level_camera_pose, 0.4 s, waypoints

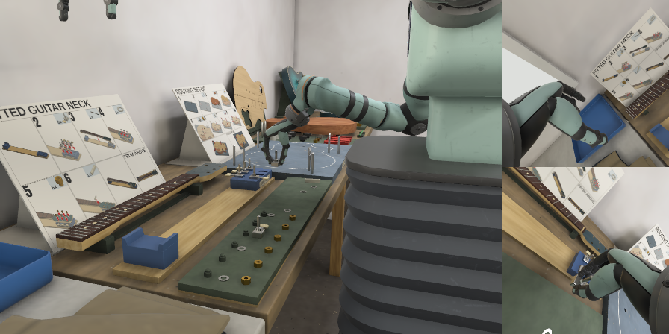R 64 243 1073, 0 100 -1, -88 1 47, 15, tips 12 24 105, 18 51 106, 4 52 105. L -233 -71 634, 0 100 0, 94 0 -33, 47, tips 13 2 104, 12 -80 105, 5 -36 62. Base. Camera 329, 0 24 97, 100 0 0
R516561518500600499412501547015t500500500i500500500m500500500 L442482408500600500594500467047t500500500i500500500m500500500 B500500500

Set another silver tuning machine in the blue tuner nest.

R512561527501600500440500580001t502518494i500487496m500495498 Li500501500
